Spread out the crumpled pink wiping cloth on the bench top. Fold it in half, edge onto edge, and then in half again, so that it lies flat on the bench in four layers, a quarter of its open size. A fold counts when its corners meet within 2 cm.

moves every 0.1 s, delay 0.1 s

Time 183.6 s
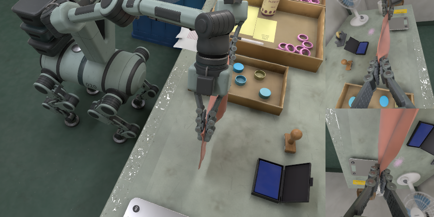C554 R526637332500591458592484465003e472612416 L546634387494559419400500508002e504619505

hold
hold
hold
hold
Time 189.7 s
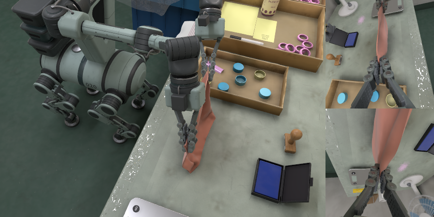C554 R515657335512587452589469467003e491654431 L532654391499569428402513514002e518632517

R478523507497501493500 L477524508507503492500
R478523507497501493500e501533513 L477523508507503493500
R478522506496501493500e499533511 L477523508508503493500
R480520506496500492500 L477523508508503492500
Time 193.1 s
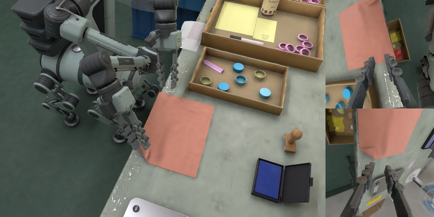C554 R487669344539581457578446468028e489673431 L507670401502586450409522535027e515625516

R525495494519496519500 L525496488498504511500
R523495494517496517500 L522496489498504510500
R520497494515497515500e488451481 L519497491498503508500
R517497495513497512500e485451484 L516497492498502507500
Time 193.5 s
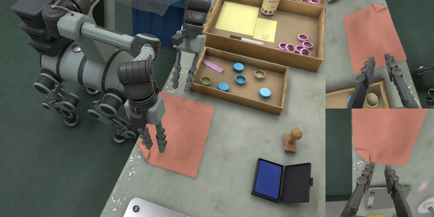C554 R497667341513598487591483463028e487652421 L518667396482584448409506541027e514634510

R514496498508497507500e486471485 L511498495499501505500
R505500498 L505500497
hold
hold
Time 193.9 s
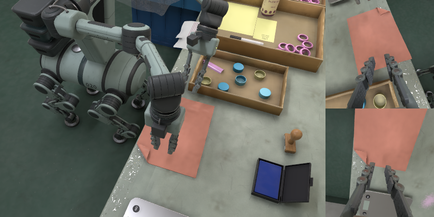C554 R502666340499600501594501465028e482637415 L523667394474581447410499543027e511637504

R501501500
hold
R501501500500501500482 L500500500499500500533
R504504502500507500500e502499504 L500504497498498500500
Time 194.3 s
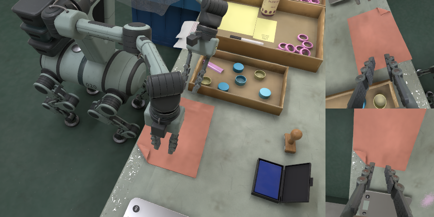C554 R503666340500600500594500465028e482638415 L523667394475581447410500543027e511637505

R509509505500515500500e505496509 L500510495498496501500
R514513508500523500500e506492514 L500515492497494502500
R516516510500529500500e507493516 L501518490495492502500
R517517511500531500500e507499514 L500518491495491502500
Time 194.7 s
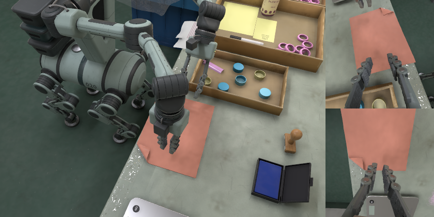C554 R506669342500600500584500445011e484636419 L523671391477579443407500538047e513639506

R516517510500530500500e507506510 L500516493495492502500
R514518508500524500500 L500516495497495501500
R511519506500517500500 L500517496
R506516503500508500500 L499513498
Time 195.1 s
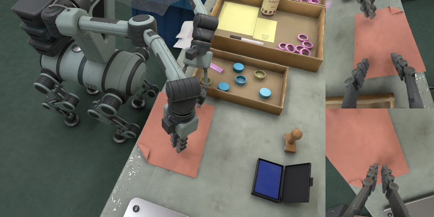C554 R513677346500600500553500415010e487638424 L523678388482574436404500527060e517644510

R502512501500502500500 L500509500
R500506501 L501504500
R500502500
R502502499 L504503499
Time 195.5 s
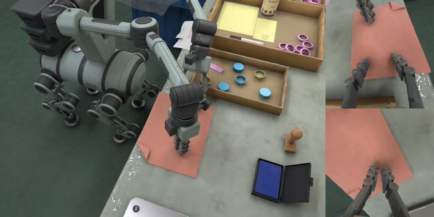C554 R515682347500600500546500411010e488641426 L523682387482574435404500527060e517646510

R505502497 L507503497
R508502496 L511503495
R509502496 L513503495
R509502497 L512503495
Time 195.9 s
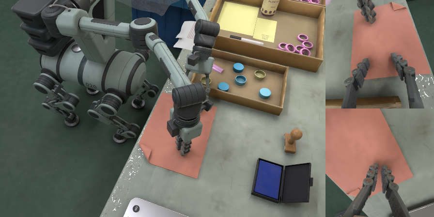C554 R517682346500600500546500411010e487640424 L526682386482574435404500527060e516647508

R508502497 L510503495
L505503497
R502502499
hold
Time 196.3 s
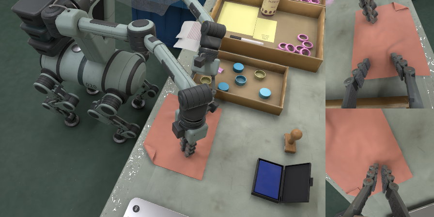C554 R519682346500600500546500411010e486640421 L529682385482574435404500527060e513647504

hold
hold
R499498500
R495496502
R486496506 L501503500
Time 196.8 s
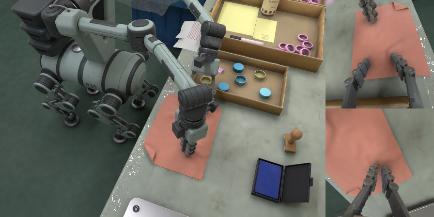C554 R519682346500600500546500411010e486640421 L529682385482574435404500527060e513647504

R478497509
R473499511
R471501510e507495519
R474503504e503493512
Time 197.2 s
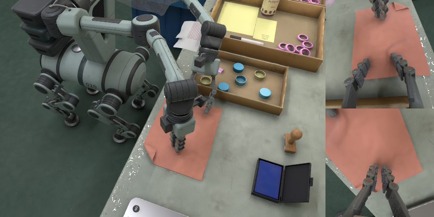C554 R510681349501600500546499411010e489640429 L529682385482574435404500527060e513647504

R478503498e500497502
R482503494
R485501493
R486501493
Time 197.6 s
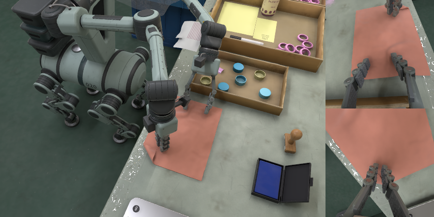C554 R500682349501600500546500411010e490638432 L529682385482574435404500527060e513647504

R486500493
R486500493
R486500493
R487501493
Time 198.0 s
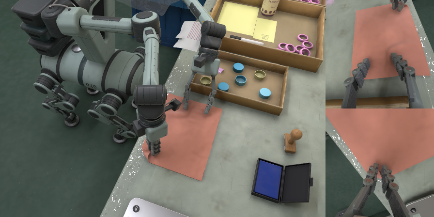C554 R494682346500600500546500411010e489638429 L529682385482574435404500527060e513647504

R487501493
R487500493
R486499493
R486499493
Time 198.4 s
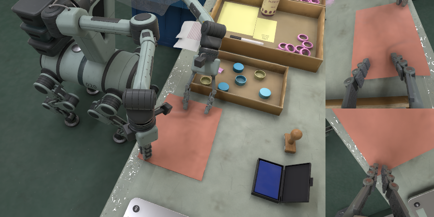C554 R487681342500600500546500411010e487638425 L529682385482574435404500527060e513647504

R487497493500499500500
R489492495500493500500
R492487496500486501516
R498485499500478501500e495480500
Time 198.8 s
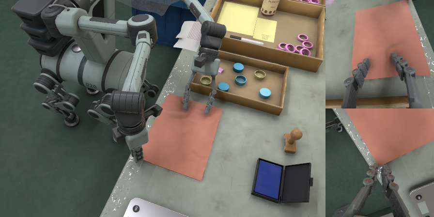C554 R482679340501600500550500414010e486636423 L529682385482574435404500527060e513647504

R503485502500472500500e496478506
R507487504500469500500e498486507
R508490505500470500500e498485506
R507492504500475500500e496482506
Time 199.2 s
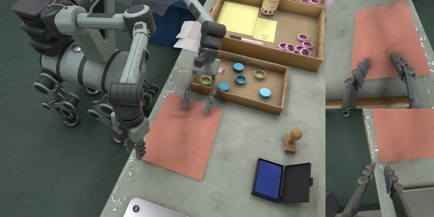C554 R483673340500600500580500440026e484629424 L529682385482574435404500527060e513647504

R505494503500482500500e497487504
R503497502500491500500
hold
hold
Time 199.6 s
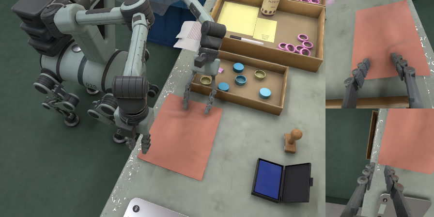C554 R485670342500600500594500465026e483623426 L529682385482574435404500527060e513647504

hold
hold
L500496500
L499490502501500500490
L493484506500500500490
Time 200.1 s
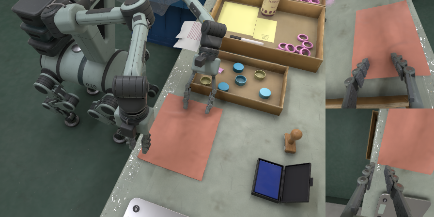C554 R485670342500600500594500465026e483624426 L530681385482574436404500527060e513647504

L487483512500501500466
L479488519500502500500
L471494525500502500500
L468497529500503500500
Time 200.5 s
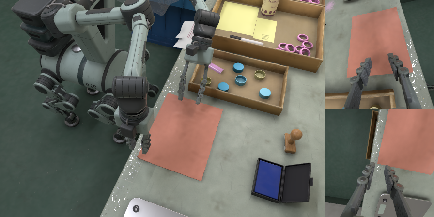C554 R485670342500600500594500465026e483624426 L522675391481574436404500528038e518643512

L468497528
L474498523501502501500
L482499516501502501500
L491499508
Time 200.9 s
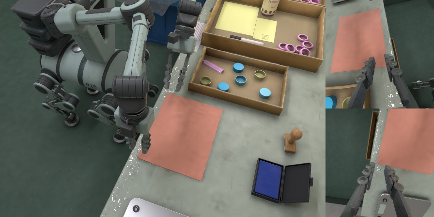C554 R485670342500600500594500465026e483624426 L509674402480574436405500530026e525640525

hold
L500500500500501500500
L500501500
hold
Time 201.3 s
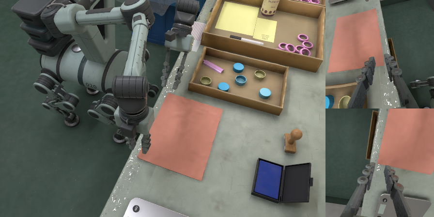C554 R485670342500600500594500465026e483624426 L508673403479574436405500532026e525640527

R500501500
R500505500 L500503499
R500509500 L499507498
R500513500 L498510497
R500517501 L498512497
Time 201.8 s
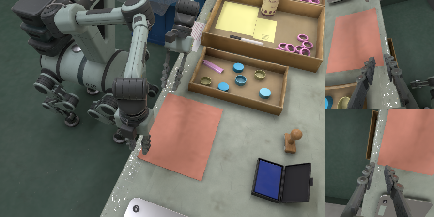C554 R485672342500600500594500465026e483624426 L508675403479574436405500532026e525640526

R500518501 L498513497
R500518501 L498512497
R500514501 L498510498
R500509501 L499508499
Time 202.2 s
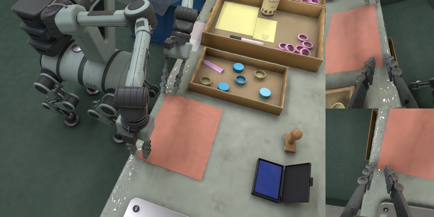C554 R485681342500600500594500465026e485629427 L507681401479574436405500532026e525644525

R500505500
R500502500500500500474 L500503499501500500474
R500502500
L499504499
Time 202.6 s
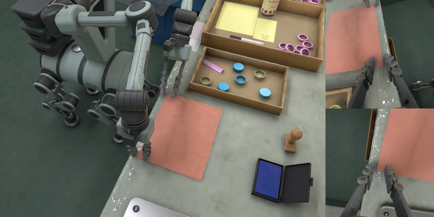C554 R485682343501600500594499465026e486629428 L507682401479574436405500531026e525644525

hold
R500503500
hold
hold
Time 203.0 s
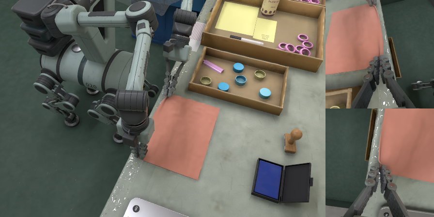C554 R485683343501600500594499465003e486629428 L507682401479574436405500531002e525644525

hold
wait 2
R493497502 L492498503
R485492506 L484493506
R477485509 L477486509
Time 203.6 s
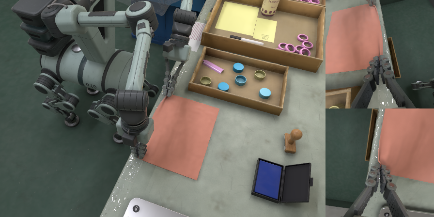C554 R484682343500600500594500465003e486629428 L505682401479574437405500532002e525643525

R473482510 L474482511e499480506
R476486509 L477484510
R483490507e497488505 L483490507
R491495504e497490502 L491495503
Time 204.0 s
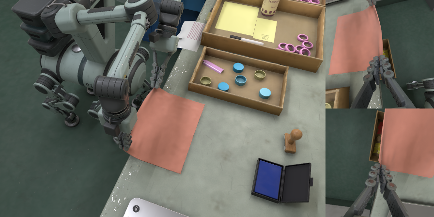C554 R473676347501600499594499465003e485624431 L495675406480575437405501531002e525636528

Re498495500
hold
hold
hold
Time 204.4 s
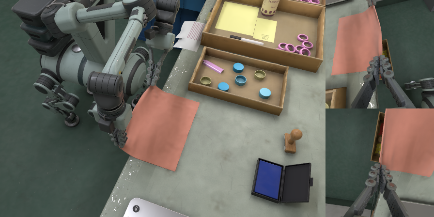C554 R471675348500600500594500465003e484621432 L492674406479575437405500532002e525635528

R505493498500500501500 L505494498501499501500
R511486496e495491497 L510487496501497502500
R514485494501500501500e492486496 L514485495502497502500
R516487494e493490494 L515487494502497501500
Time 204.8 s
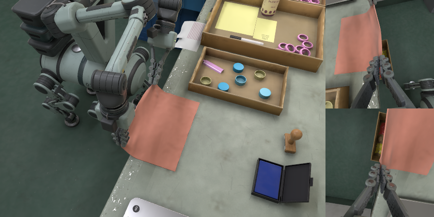C554 R473671347499600500594501465003e483620431 L495671405479575437404498530002e524634527

R518490493500500501500e495496493 L517489493501497501500
R519491492e496499492 L518491493501496502500
R520494492e497502490 L520494492502496502500
R521498492500500500500 L521498491502497501500
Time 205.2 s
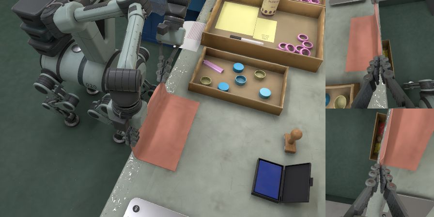C554 R481666344497600501594503465003e481617428 L502666403480576438403495525002e523633524

R522502491501500501500 L521502491502497501500
R522504491 L522504492501496501500
R522507491500500500500 L521507492502496502500
R522509491 L521509492502496502500
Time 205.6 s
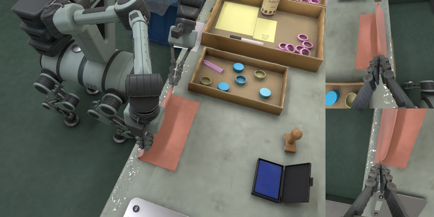C554 R492667340496600502593504465003e479621420 L513666399481577440402491519002e520635519

R520513491500500500500 L520513492502497501500
R519515492500500501500 L519515492501497501500
R518517493 L518517492501496501500
R517518494 L516519493502496501500
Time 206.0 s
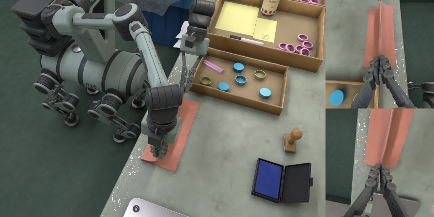C554 R500672337494600502593506465003e478625415 L521671396482578441402488515002e519638515

R514519494500500500500 L514519495502496502500
R512518495 L511518496502497502500
R507511497500500500500 L507511497
R502503499
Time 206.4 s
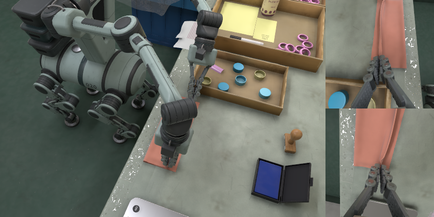C554 R507680334494600502593507465003e477631410 L527680393482580442402485510002e517642510

hold
hold
hold
R502499499500500500523 L502499500500500500524
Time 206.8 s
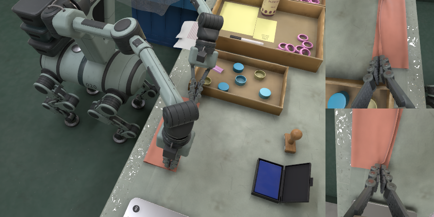C554 R507681334494600502593506465003e477631410 L528681393483580442402485509002e516643510

R503499499 L504499499
R504499498 L504499498
R505498498 L505498498
R505497498 L505497498
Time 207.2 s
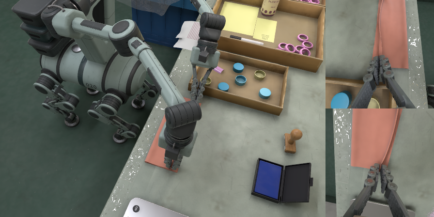C554 R509680333494600502593507465010e475632408 L529680392483580442402485509004e516643509

R504495499 L504495498
R502486500 L502489499
R501478503500502500540 L500483501
R500481510500513500540 L496479506499501499500
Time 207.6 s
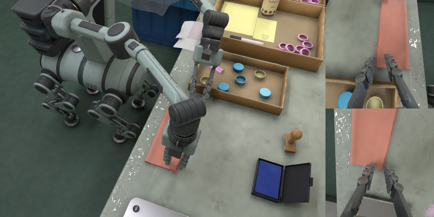C554 R510676333494600502593507464027e473631405 L531676392483580442402485509026e514641507

R501489517499526499540 L494480513499502499500
R502496523498533499540 L492483520498504498500
R501500525498536500534 L488487524497505497500
R500501526499538500500 L487490527496506497500
